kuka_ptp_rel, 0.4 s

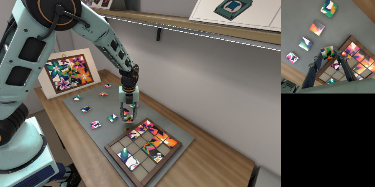R joints 33 32 34 114 -26 42 -37, 472 -38 78, 1 1 -100, 81 -59 0, 48. Torso joints 330. Base. Camera 127 -456 598, 59 58 -56, 73 -69 6

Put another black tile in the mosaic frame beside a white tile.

PTP_REL {A1 17.67, A2 2.74, A3 5.48, A4 0.08, A5 -5.97, A6 0.77, A7 -36.16}
GRIP(39.8)
